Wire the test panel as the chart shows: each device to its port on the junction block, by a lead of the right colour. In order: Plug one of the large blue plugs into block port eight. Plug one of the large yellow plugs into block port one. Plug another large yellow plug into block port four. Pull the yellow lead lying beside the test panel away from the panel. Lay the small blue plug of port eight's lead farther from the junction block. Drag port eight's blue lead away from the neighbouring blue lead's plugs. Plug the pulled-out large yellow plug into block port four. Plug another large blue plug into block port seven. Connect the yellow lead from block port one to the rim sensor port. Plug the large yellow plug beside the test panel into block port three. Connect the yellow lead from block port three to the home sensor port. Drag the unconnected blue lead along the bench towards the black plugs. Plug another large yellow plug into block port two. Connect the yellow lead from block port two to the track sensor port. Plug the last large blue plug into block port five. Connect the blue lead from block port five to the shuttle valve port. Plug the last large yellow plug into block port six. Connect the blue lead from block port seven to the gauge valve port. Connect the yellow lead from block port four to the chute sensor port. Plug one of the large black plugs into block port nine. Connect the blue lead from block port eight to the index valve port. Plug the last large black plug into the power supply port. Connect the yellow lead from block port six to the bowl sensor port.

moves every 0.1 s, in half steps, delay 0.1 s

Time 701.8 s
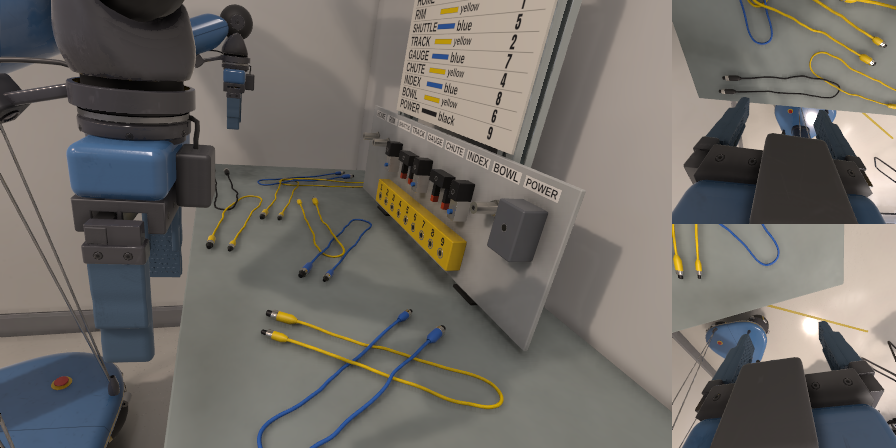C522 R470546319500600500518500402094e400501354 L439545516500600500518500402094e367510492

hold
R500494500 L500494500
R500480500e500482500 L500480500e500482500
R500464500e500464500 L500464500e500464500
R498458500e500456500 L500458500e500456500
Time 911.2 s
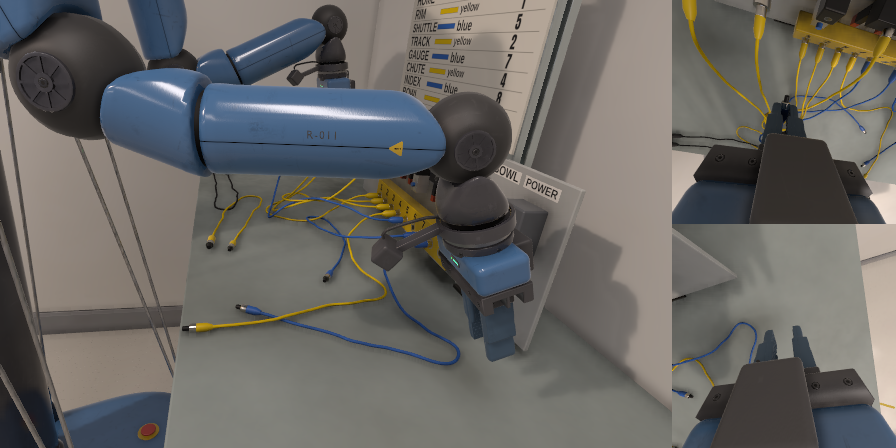C522 R550565345537592507518500402025e448508343 L505541488518598506531500405010e425514458

L501498498
hold
hold
L500500500
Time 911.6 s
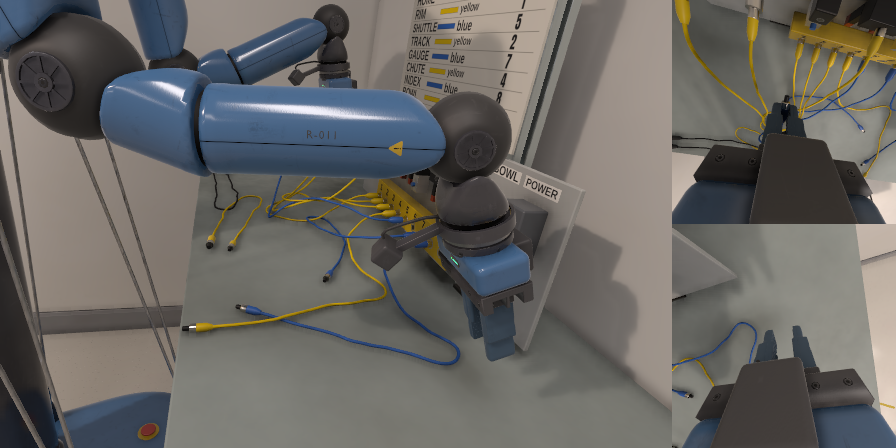C522 R550565345537592507518500402025e448508343 L505541487518598505530500405010e425514458

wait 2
L504500499
L512500499500502500500
L534500498500504500500
L557500497500504500500
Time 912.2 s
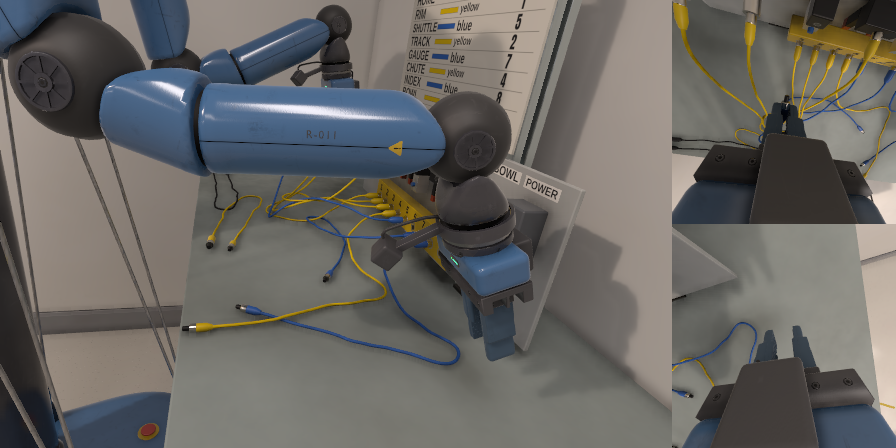C522 R550565345538592507518500402025e448508343 L507541487518598505529500404010e426514458

L567500499500504502500
L566504501
L552506502500502500500
L534506504
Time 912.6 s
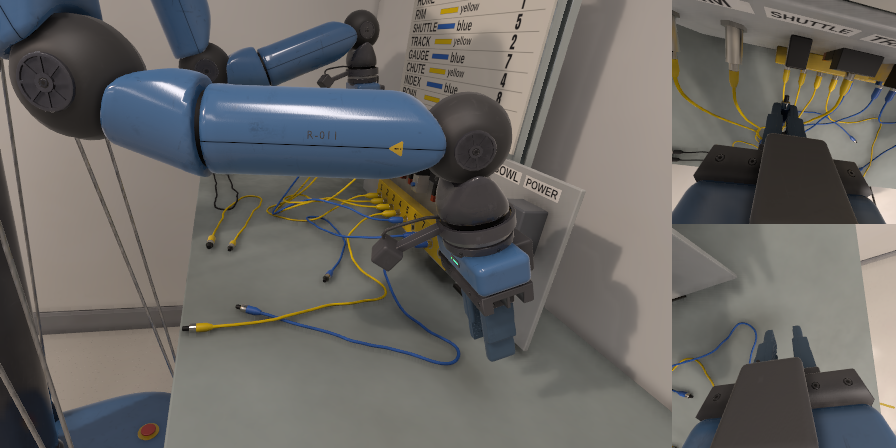C522 R551565345537592507517500402025e448508343 L523543487517598505526500403010e440510461

L517504504
L509500502
hold
L500500500
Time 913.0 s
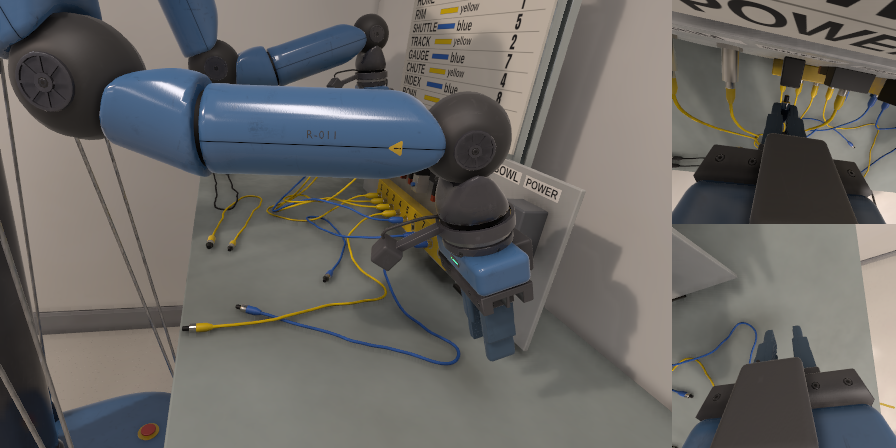C522 R550565345538592507518500402025e448508343 L525543488517598505526500403010e442509462

hold
hold
L500500500
L502502501
L509504502
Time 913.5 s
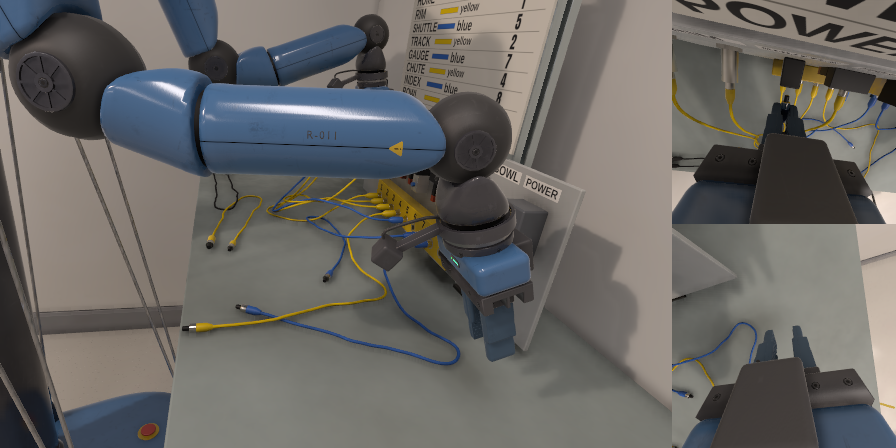C522 R550565345537592507518500402025e448508343 L526544488517598505526500403010e442509462

L513506503
L515506503
L513504503
L509502504
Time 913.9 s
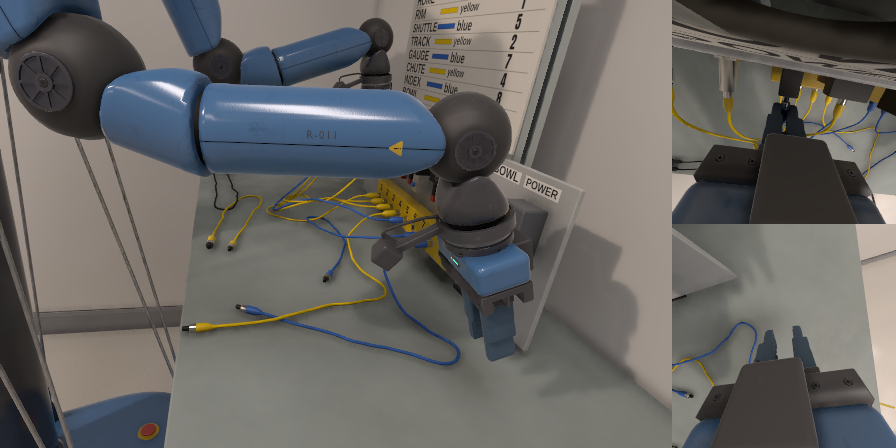C522 R550565345537592507518500402025e448508343 L528545489517598505526500403010e444508463

L509500502
hold
L507500503500500498500
hold
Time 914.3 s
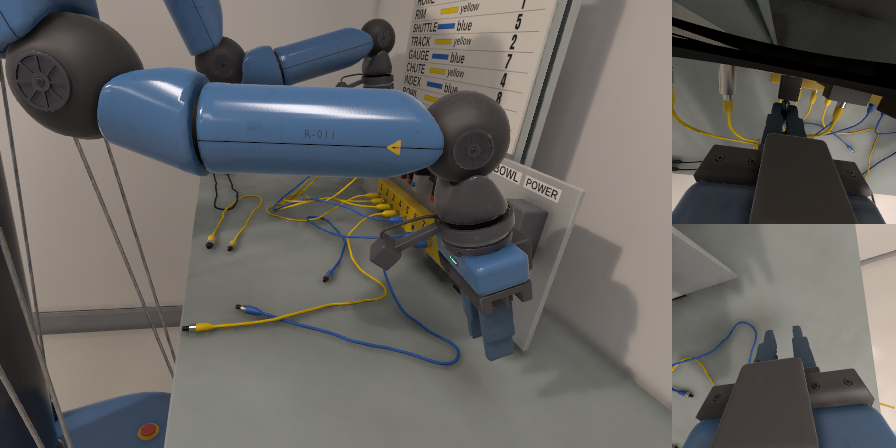C522 R550565345538592507518500402025e448508343 L529545489517598505526500403010e445508463

hold
L509500502
L513500503
L520500506
L524500507
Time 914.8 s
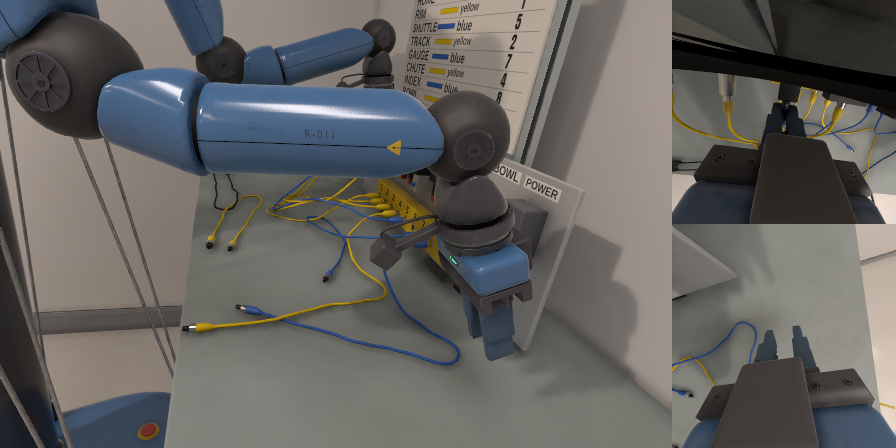C522 R550565345538592507518500402025e448508343 L529545489517599504526500403010e446507463

L520500506
L507500503
L502500500
L496500499
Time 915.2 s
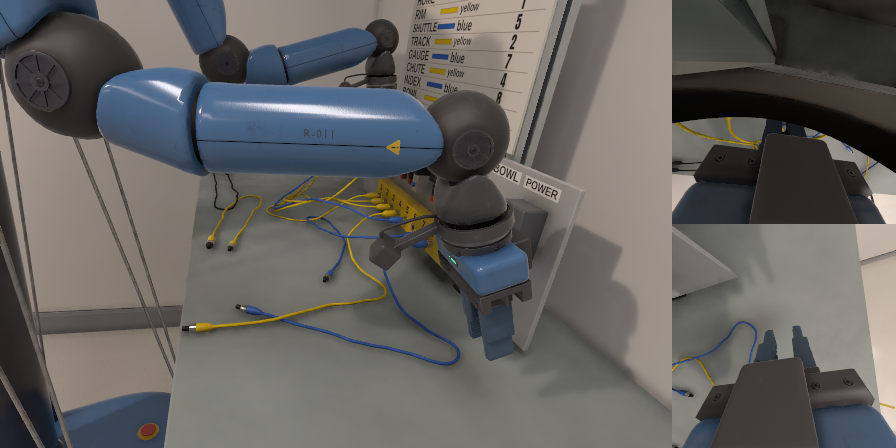C522 R550565345538592507518500402025e448508343 L531545489517599504526500403010e447507464

hold
hold
hold
L498498499500500500513
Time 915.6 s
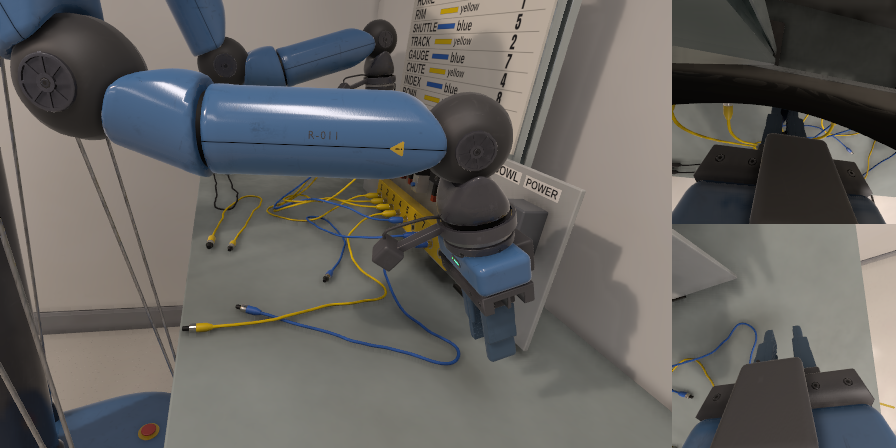C522 R551565345537592507517500402025e449508343 L531545489518598505526500403010e446507463

hold
hold
hold
hold
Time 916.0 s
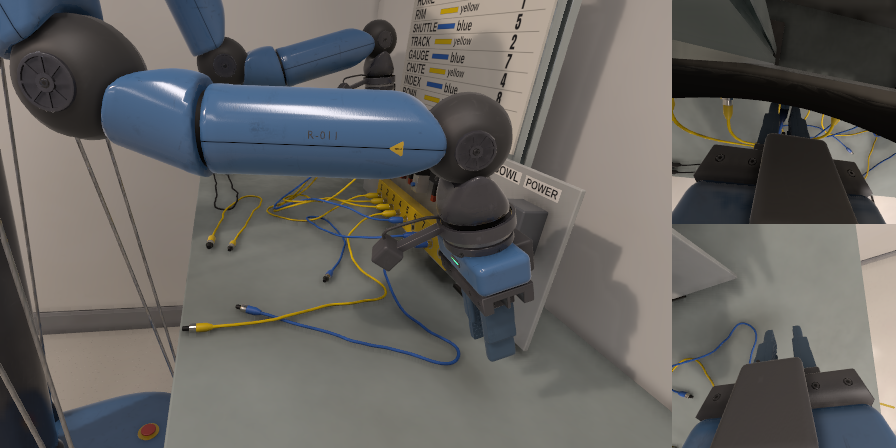C522 R550565345537592507518500402025e448508343 L530545489518598505526500403023e446507463

hold
L498498500
L498494500
L491484498
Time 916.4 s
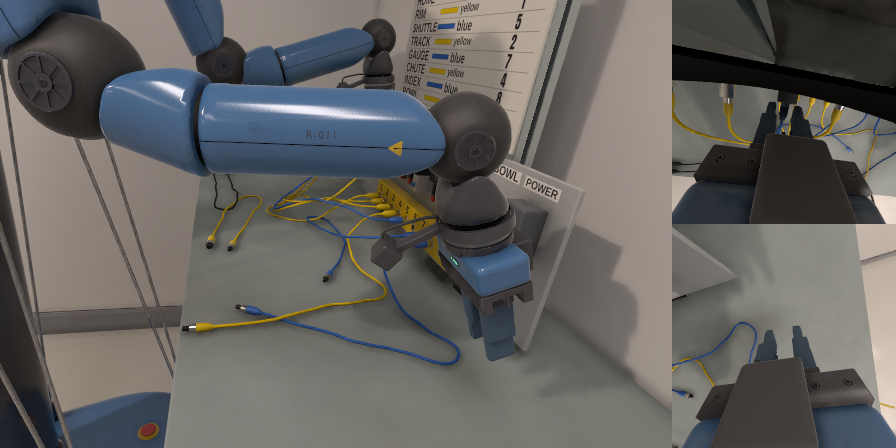C522 R550565345537592507518500402025e448508343 L530544489518598505526500403023e446507463

L482468494500502500500
L468464485500510500503
L453472474500520498500
L443486466501528496504
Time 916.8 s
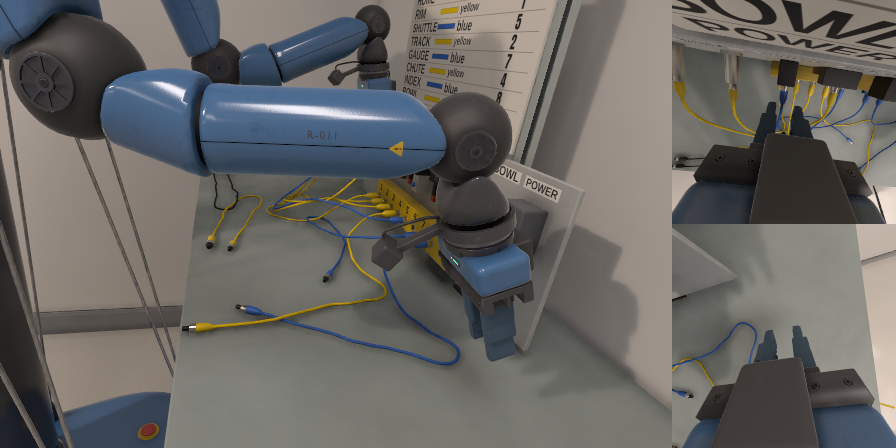C522 R550565345537592507518500402025e448508343 L525538487519598504521500402023e443508462

L436496462501532496500
L430502457499536496500
L430504457499536496500
L430504457499536496500
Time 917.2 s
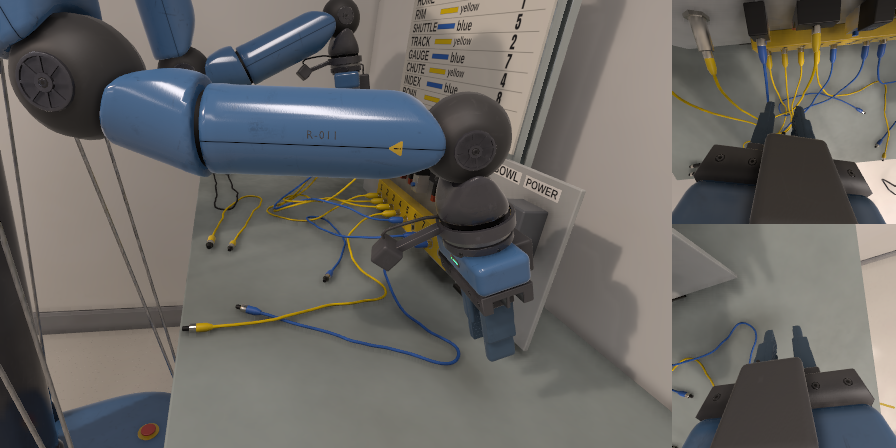C522 R550565345537592507518500402025e448508343 L511537478523597499496500400027e430513458

L430502457499538496500
L430502455499538496500
L430504455499536496500
L430504457499536496500
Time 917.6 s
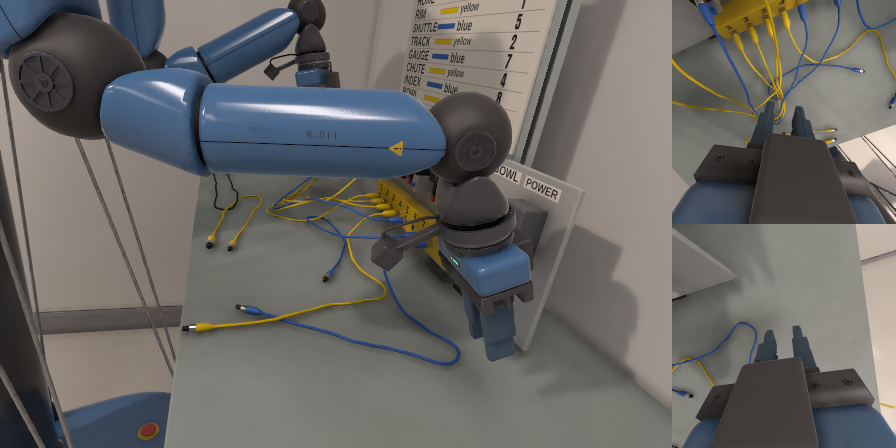C522 R550565345537592507518500402025e448508343 L495538468525597492468500405027e413516453

L432504456497536497500
L432506456498536499500
L432508456498536499500
L435512458497536497500
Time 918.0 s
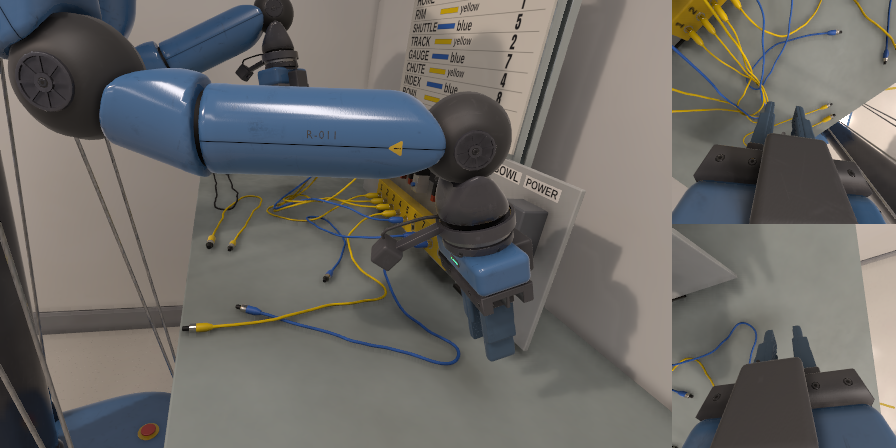C522 R550565345537592507518500402025e448508343 L480539458524596484443501418027e397515449

L437516459497538497500
L441526460495538497500
L448536463495536497500
L453544464495536497500
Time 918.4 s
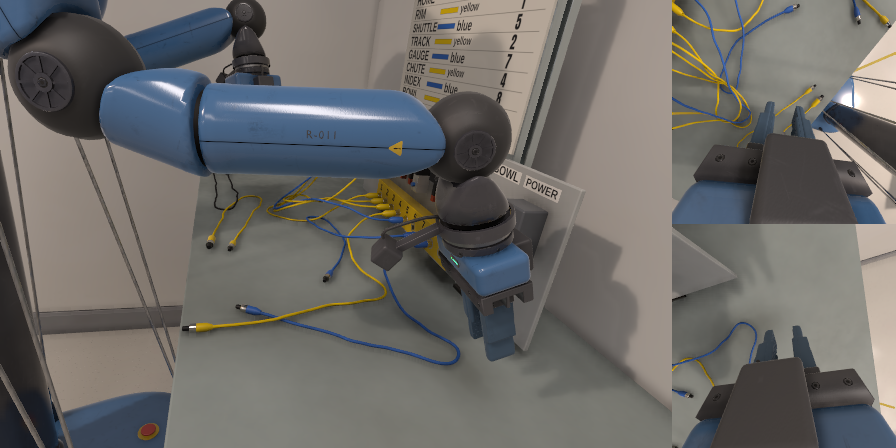C522 R550565345537592507518500402025e448508343 L467544449521595475422501437027e382511445

L457548465493534497500
L461550466493532497500
L466550467493532497500
L468552468494530499500
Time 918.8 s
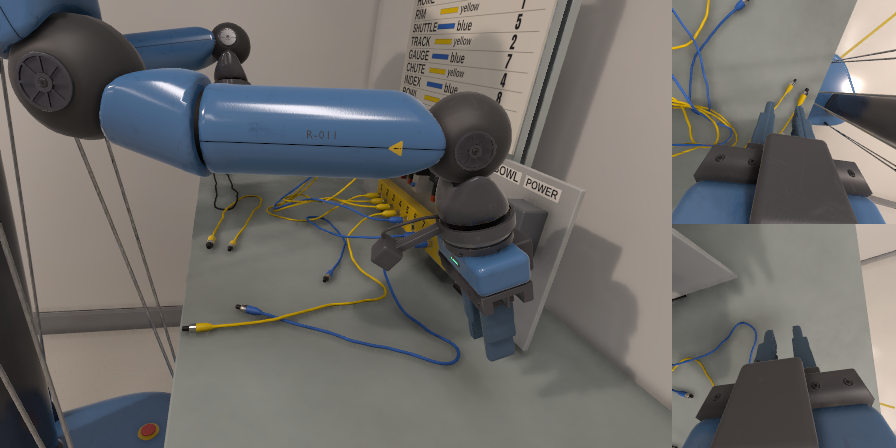C522 R550565345537592507518500402025e448508343 L458555441515593466409500459027e372507444

L468552470494528499500
L471552472496526499500
L476552477496522499500
L482546484496516499500
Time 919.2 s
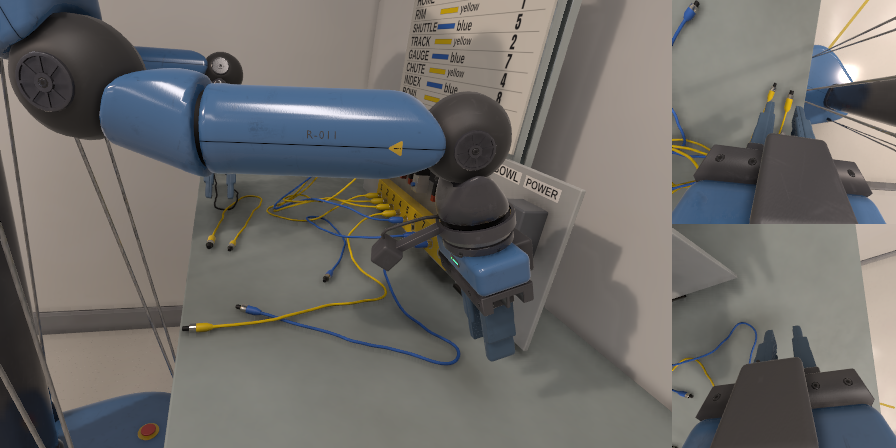C522 R550565345537592507518500402025e448508343 L452567434508591460402500480027e368506445

L487536489498512499500
L492526494
L498516499500502500500
L500508500
